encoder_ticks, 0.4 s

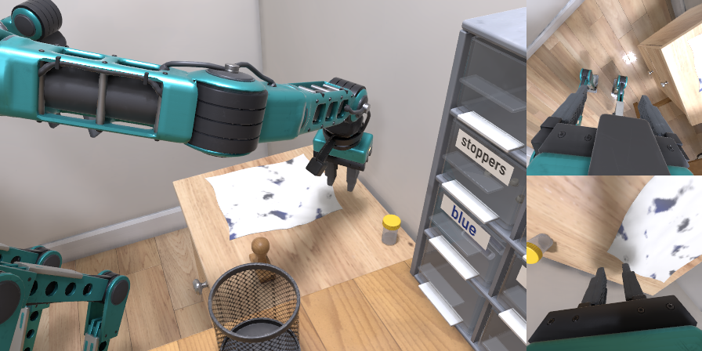R joints 55 64 -75 57 92 -54 -9, 492 -544 68, 24 4 -97, 3 100 5, 30. L joints 50 3 -65 103 51 -115 81, 344 -41 178, 0 0 -100, 0 -100 0, 94. Torso joints 55. Camera -202 -725 633, 71 36 -61, 41 -91 -6
2676,2779,1192,2695,3098,1429,1944,30,2614,2085,1309,3217,2633,738,2973,94,55

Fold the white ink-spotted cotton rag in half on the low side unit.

2623,2737,1200,2631,3117,1479,1904,30,2614,2085,1309,3217,2633,738,2973,94,55
